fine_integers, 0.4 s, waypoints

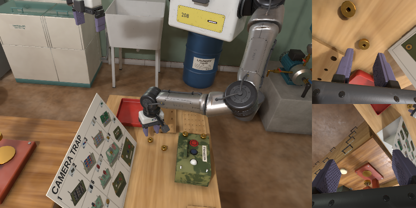R 410 -300 472, 0 0 -100, 0 100 0, 94. L 404 -16 73, 0 0 -100, 83 -56 0, 38. Base. Camera 1013 372 803, -67 -40 -63, -55 84 4
40957,-29956,47203,-12,31410,-12,9400,40386,-1552,7287,-27753,-14669,9,3829,0,0,0

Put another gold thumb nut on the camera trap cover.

40946,-29960,47199,-10,31412,-12,9400,40266,-1597,1794,-27772,-14646,3,3829,-18,-13,3
